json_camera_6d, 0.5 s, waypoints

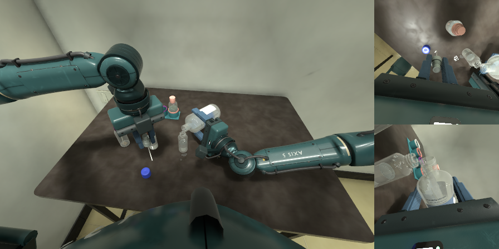R 26 -15 503, -57 -57 60, 9 -76 -64, 64. L -113 46 404, 0 71 71, 84 -38 38, 22. Base. Head 5 45. Camera 441, 0 -71 -71
{"right": {"position": [0.026, -0.015, 0.503], "rotation": [-0.818, 0.308, -0.485, 0.091, -0.764, -0.639], "gripper": 0.064}, "left": {"position": [-0.113, 0.046, 0.404], "rotation": [-0.539, -0.597, 0.595, 0.843, -0.380, 0.382], "gripper": 0.022}, "base": [0.000, 0.000, 0.000], "head": [0.088, 0.786]}

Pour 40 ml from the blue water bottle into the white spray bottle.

{"right": {"position": [0.026, -0.015, 0.503], "rotation": [-0.819, 0.311, -0.483, 0.089, -0.762, -0.642], "gripper": 0.054}, "left": {"position": [-0.113, 0.046, 0.404], "rotation": [-0.539, -0.597, 0.595, 0.843, -0.380, 0.381], "gripper": 0.000}, "base": [0.000, 0.000, 0.000], "head": [0.088, 0.785]}
